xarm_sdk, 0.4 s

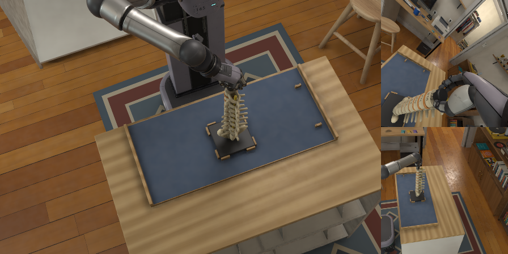R 475 -51 1166, 0 0 -100, 42 91 0, 22, tips 11 23 104, 20 57 105, 5 58 105, -9 36 47. Base. Camera 1182 -318 2475, -43 8 -90, 33 94 -7
arm.set_servo_cartesian([474.6, -50.9, 1166.3, 180.0, 0.0, 155.2])
arm.set_gripper_position(231)
arm.move_thumb(11.0, 22.8, 103.9)
arm.move_index(20.2, 57.0, 104.7)
arm.move_middle(4.6, 57.7, 105.1)
arm.move_ring(-8.9, 35.9, 47.2)
base.move(0.0, 0.0, 0.0)

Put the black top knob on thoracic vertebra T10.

arm.set_servo_cartesian([474.0, -50.9, 1161.3, 180.3, -0.1, 108.7])
arm.set_gripper_position(74)
arm.move_thumb(14.1, 43.9, 97.0)
arm.move_index(18.2, 44.1, 101.7)
arm.move_middle(4.5, 45.5, 100.9)
arm.move_ring(-8.9, 35.4, 47.7)
